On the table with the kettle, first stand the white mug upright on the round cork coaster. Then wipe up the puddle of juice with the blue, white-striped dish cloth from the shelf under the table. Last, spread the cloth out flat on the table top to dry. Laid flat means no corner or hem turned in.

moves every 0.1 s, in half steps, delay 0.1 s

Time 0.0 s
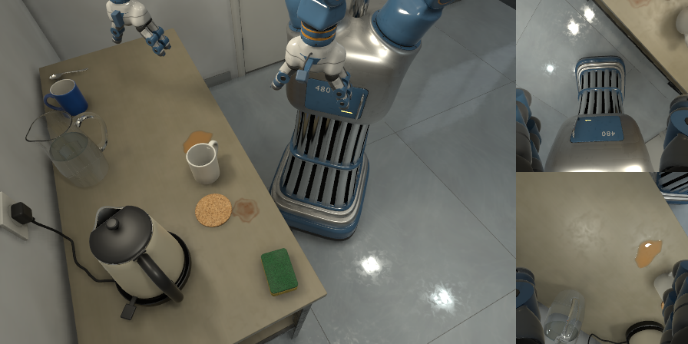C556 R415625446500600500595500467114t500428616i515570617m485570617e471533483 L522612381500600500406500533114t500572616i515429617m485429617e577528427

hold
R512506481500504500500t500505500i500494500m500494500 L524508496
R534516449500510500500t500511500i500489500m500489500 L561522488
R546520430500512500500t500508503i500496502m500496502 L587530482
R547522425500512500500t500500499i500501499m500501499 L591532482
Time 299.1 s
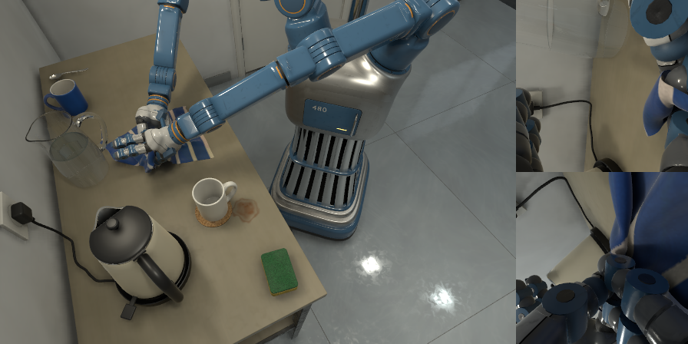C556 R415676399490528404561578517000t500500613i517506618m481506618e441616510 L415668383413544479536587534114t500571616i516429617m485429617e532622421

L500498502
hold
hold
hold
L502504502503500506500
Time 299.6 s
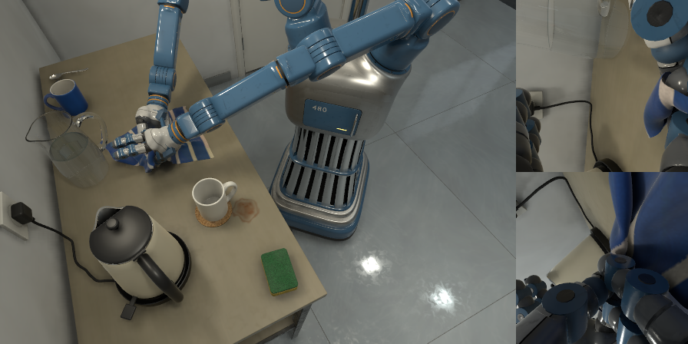C556 R415676399490528404561578517000t500500613i517506618m481506618e441616510 L415668383413544479535587534114t500571616i516429617m485429617e532622421

L502506504507500509500
L503506506507498509500
L501506508507498511500
L501506506507498511500
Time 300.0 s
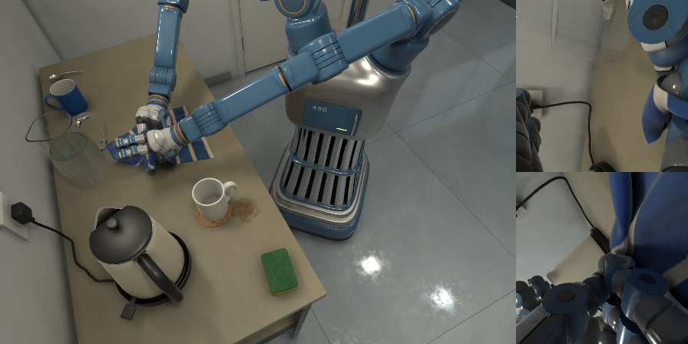C556 R415676399490528404561578517000t500500613i517506618m481506618e441616510 L415669384410540480530587538114t500571616i516429617m485429617e534623418

L502506504505498510500
L500500502503500506500
L500498502
hold
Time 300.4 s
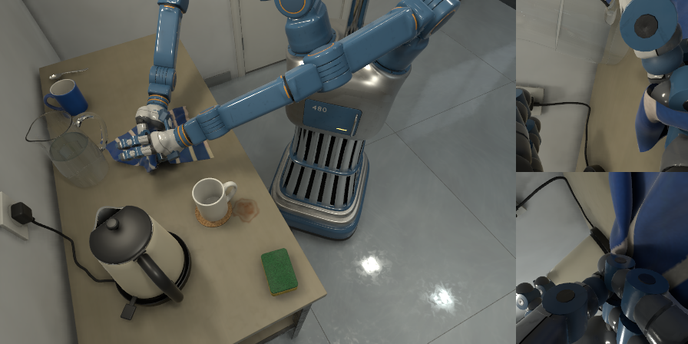C556 R415676399490528404561578517000t500500613i517506618m481506618e441616510 L415670385408534481524588541114t500571616i516429617m485429617e536627415

hold
hold
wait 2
L504498498501498506500
L506492495501498510500
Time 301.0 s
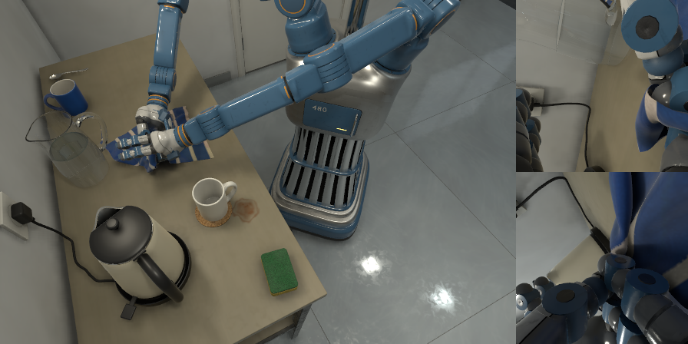C556 R415676399490528404561578517000t500500613i517506618m481506618e441616510 L415670385408534481524588542114t500571616i516429617m485429617e536627415

L506488495501500510500
L505488493501500508500
L505490491
L505492489500500502500
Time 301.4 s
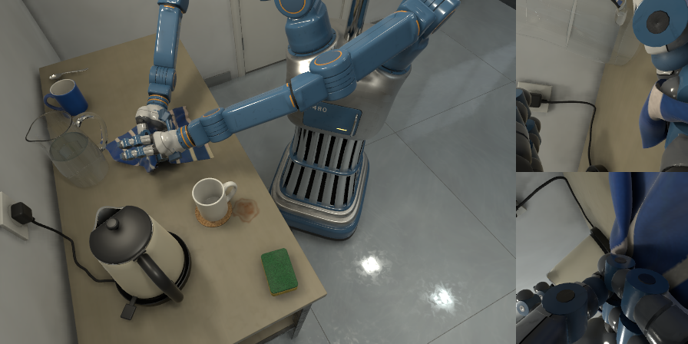C556 R415676399490528404561578517000t500500613i517506618m481506618e441616510 L417668384406528480518589542114t500571616i516429617m485429617e540629411

L505496489
L505500489
L505502489
L505506489
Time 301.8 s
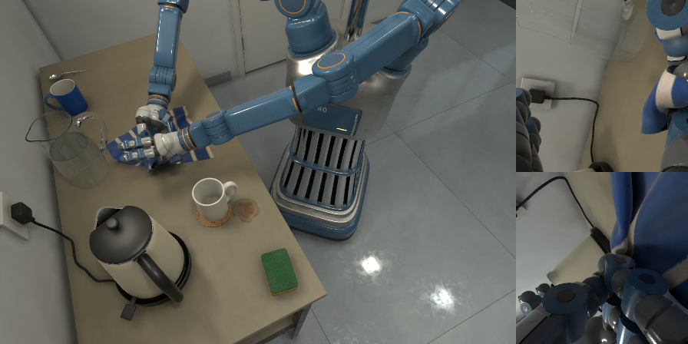C556 R415676399490528404561578517000t500500613i517506618m481506618e441616510 L418667381406527480517589542114t500571616i516429617m485429617e541630410

L505508491
L505510493
L504512496
L504510498
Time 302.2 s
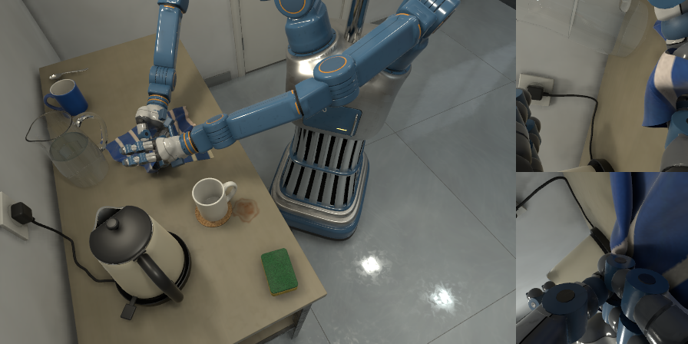C556 R415676399490528404561578517000t500500613i517506618m481506618e441616510 L419669379406527480517589542114t500571616i516429617m485429617e542632409

L502506500
hold
hold
hold
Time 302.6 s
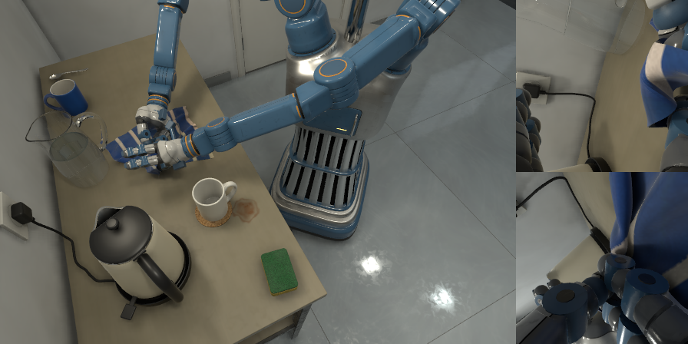C556 R415676399490528404561578517000t500500613i517506618m481506618e441616510 L419671379406527480517589542114t500571616i516429617m485429617e542634409

hold
hold
hold
L500498502
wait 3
L500500502496498496500
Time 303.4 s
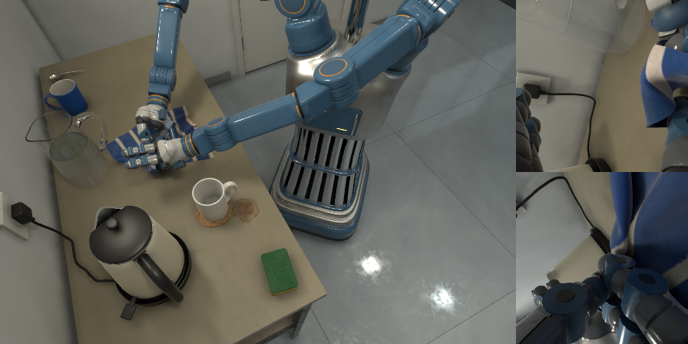C556 R415676399490528404561578517000t500500613i517506618m481506618e441616510 L419670379406527480517589542114t500571616i516429617m485429617e542633409

L498502502491498495500
L496502504491498493500
L498504502491498493500
L498502502491498493500
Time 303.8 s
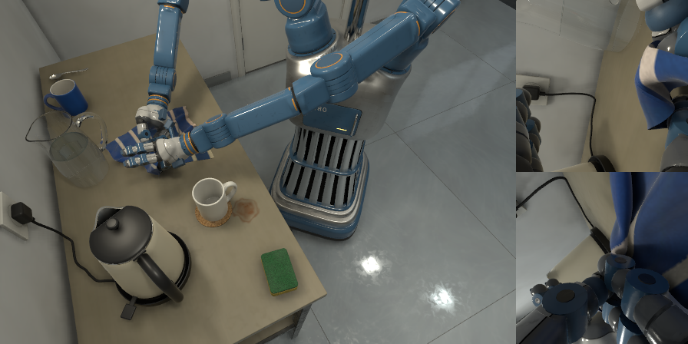C556 R415676399490528404561578517000t500500613i517506618m481506618e441616510 L418671380407530477520590538114t500571616i516429617m485429617e540630411

L498502500491498493500
L500502496493498493500
L502504496495498494500
L503504492
